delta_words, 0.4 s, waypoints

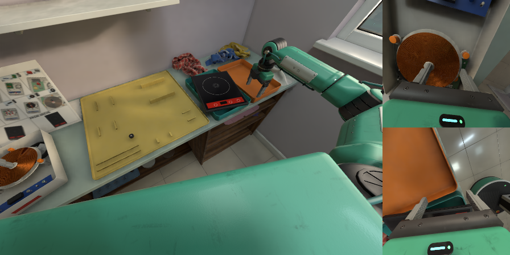R 349 475 575, 0 100 0, 26 0 -96, 100. L -738 493 122, 1 100 0, -70 0 -71, 74. Base. Camera 1361, 0 83 55, 100 0 0

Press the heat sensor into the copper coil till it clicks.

R right 0 tipaway 0 L right 19 up 27 away 8 tipaway 0 close 43 B500500500
